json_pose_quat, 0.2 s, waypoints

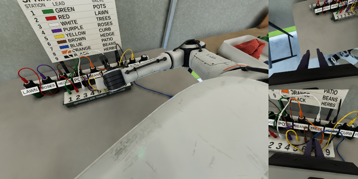R 531 -233 65, 67 -25 -70, -35 -94 0, 12. L 429 366 270, 31 -15 -94, -44 -90 0, 32. Base. Head -41 50. Camera 129 -51 494, 48 -43 -76, -66 -75 0
{"right": {"position": [0.531, -0.233, 0.065], "rotation": [0.068, 0.907, -0.163, 0.383], "gripper": 0.012}, "left": {"position": [0.429, 0.366, 0.270], "rotation": [0.038, 0.960, -0.222, 0.168], "gripper": 0.032}, "base": [0.000, 0.000, 0.000], "head": [-0.722, 0.870]}

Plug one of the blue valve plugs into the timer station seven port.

{"right": {"position": [0.531, -0.232, 0.069], "rotation": [0.070, 0.905, -0.162, 0.387], "gripper": 0.023}, "left": {"position": [0.428, 0.366, 0.270]}, "head": [-0.720, 0.870]}
